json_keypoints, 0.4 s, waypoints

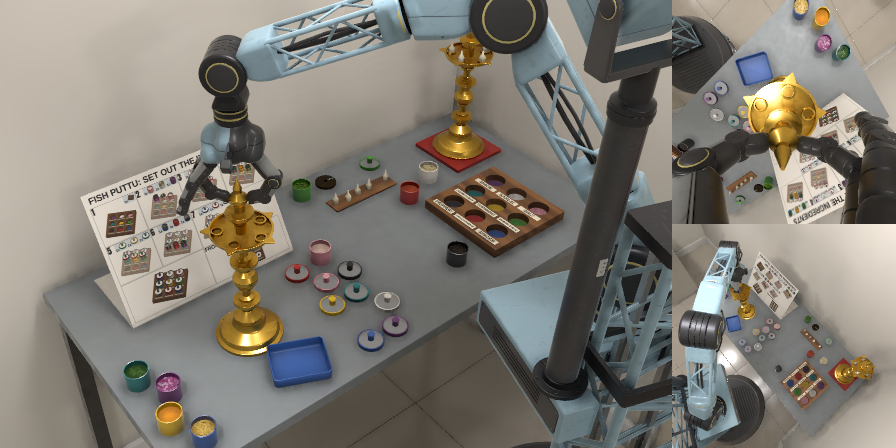R 431 622 349, -1 0 -100, 39 92 0, 30, tips 0 -29 157, 30 99 174, 0 24 158, -30 98 175. Base. Camera -793 842 1284, 74 -25 -63, -32 -95 0
{"arm": {"points": [432.0, 621.4, 468.7, 420.9, 598.9, 348.8, 440.2, 644.6, 348.7], "thumb": [0.0, -28.8, 157.3], "index": [30.3, 99.4, 174.2], "middle": [0.0, 24.2, 158.3], "ring": [-30.3, 97.6, 175.4]}, "base": [0.0, 0.0, 0.000]}

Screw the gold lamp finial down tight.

{"arm": {"points": [431.3, 622.7, 468.5, 417.3, 612.1, 348.8, 440.8, 632.0, 348.3], "thumb": [0.0, -17.0, 151.8], "index": [30.3, 94.4, 176.2], "middle": [0.0, 6.6, 150.0], "ring": [-30.3, 95.7, 176.3]}}
